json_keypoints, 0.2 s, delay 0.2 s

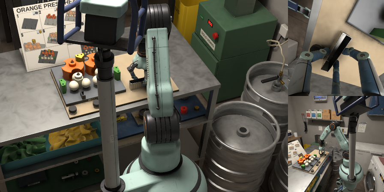R 420 -121 50, 0 0 -100, 100 -5 0, 35, tips 0 -26 147, 21 12 147, -21 13 146. Base. Camera -1016 544 1444, 66 -31 -69, -39 -92 4
{"arm": {"points": [419.9, -121.9, 170.4, 393.0, -119.9, 50.4, 447.4, -122.9, 50.5], "thumb": [0.0, -26.5, 146.8], "index": [21.2, 12.3, 146.5], "middle": [-21.3, 12.7, 146.4]}, "base": [0.0, 0.0, 0.000]}

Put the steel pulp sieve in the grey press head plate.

{"arm": {"points": [419.9, -121.9, 174.4, 409.9, -120.8, 54.3, 430.7, -122.0, 54.4], "thumb": [0.0, 0.6, 133.5], "index": [-6.4, -5.1, 129.0], "middle": [5.4, -4.9, 129.8]}}
